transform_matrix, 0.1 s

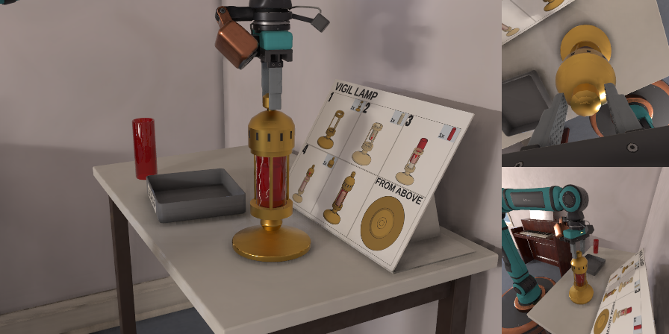R 593 -2 281, 0 0 -100, -34 -94 0, 45. Camera 29 -873 482, 49 82 -30, 86 -52 -1
matrix: 0.939 -0.344 0.001 0.593 -0.344 -0.939 0.003 -0.002 0.000 -0.004 -1.000 0.281; gripper: 0.045

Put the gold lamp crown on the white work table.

matrix: 0.796 -0.606 0.001 0.593 -0.606 -0.796 0.003 -0.002 -0.001 -0.003 -1.000 0.281
